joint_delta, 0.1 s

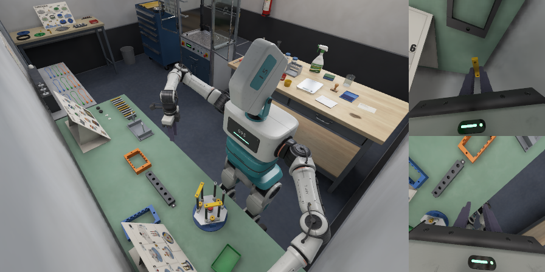R joints 139 65 -117 119 -65 96 101, 355 -295 1110, 0 0 -100, -77 -64 0, 37. L joints 96 48 -119 53 -92 49 42, 673 531 930, 43 25 -87, -50 87 0, 15. Torso joints 399. Base. Camera 722 455 1935, -43 -56 -71, -79 61 0

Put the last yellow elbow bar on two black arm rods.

L509503502504500510497485
